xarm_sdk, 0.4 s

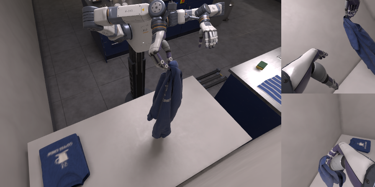R 640 -207 746, 70 31 -64, 29 -95 -15, 0, tips 16 48 121, 17 62 126, 4 56 125, -12 51 122, -28 53 109. L 500 150 622, 52 -24 -82, -74 35 -57, 96, tips 15 12 123, 21 -106 124, 4 -106 125, -13 -107 122, -28 -104 102. Base. Camera 997 -526 1183, -52 27 -81, 46 89 0
right.set_servo_cartesian([639.5, -206.5, 746.5, -167.0, -49.1, 7.0])
right.set_gripper_position(0)
right.move_thumb(16.0, 47.6, 120.7)
right.move_index(16.7, 61.6, 126.3)
right.move_middle(4.1, 56.1, 124.8)
right.move_ring(-12.3, 51.3, 121.6)
right.move_little(-27.9, 53.0, 109.3)
left.set_servo_cartesian([499.6, 149.6, 621.9, -145.2, 0.0, -115.2])
left.set_gripper_position(850)
left.move_thumb(15.1, 12.0, 123.1)
left.move_index(21.1, -105.6, 124.2)
left.move_middle(4.0, -106.2, 125.3)
left.move_ring(-12.6, -106.9, 121.5)
left.move_little(-28.1, -104.4, 102.2)
base.move(0.0, 0.0, 0.0)

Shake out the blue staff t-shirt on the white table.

right.set_servo_cartesian([651.0, -214.5, 726.2, -155.4, -45.4, -10.0])
right.move_thumb(19.8, 73.3, 105.8)
right.move_index(20.1, 36.7, 116.1)
right.move_middle(4.1, 47.7, 120.9)
left.set_servo_cartesian([499.7, 149.8, 621.9, -145.2, 0.0, -115.2])
base.move(0.0, 0.1, 0.0)
